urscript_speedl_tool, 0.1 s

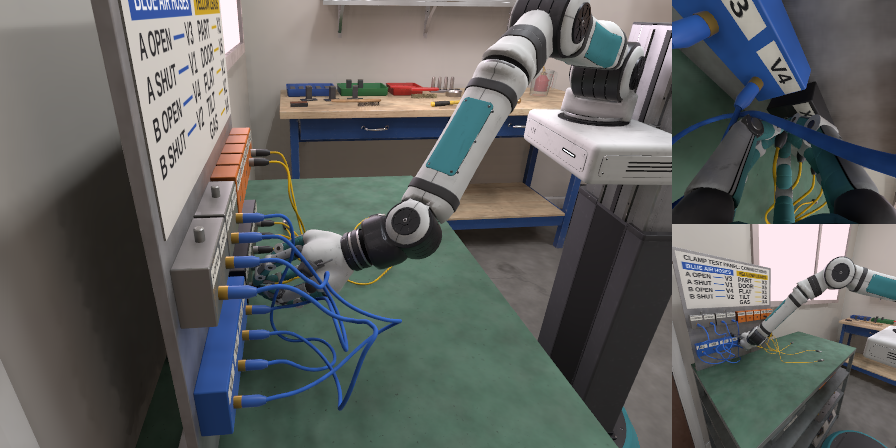R -110 395 580, -89 45 12, 5 -17 98, 10, tips 0 -12 146, 11 -4 146, 6 9 146, -9 13 146, -15 -5 146. Base. Camera 520, 0 45 90, 100 -1 0

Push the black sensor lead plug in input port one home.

speedl(in_tool([0.008, -0.004, 0.019, 0.00, 0.00, 0.00]), a=5)
rq_move(217)
set_thumb([0.000, 0.003, -0.011])
set_index([-0.019, 0.009, -0.030])
set_middle([-0.009, -0.019, -0.025])
set_ring([0.008, -0.013, -0.025])
set_little([0.012, 0.011, -0.016])
set_base([0.000, 0.000, 0.00])
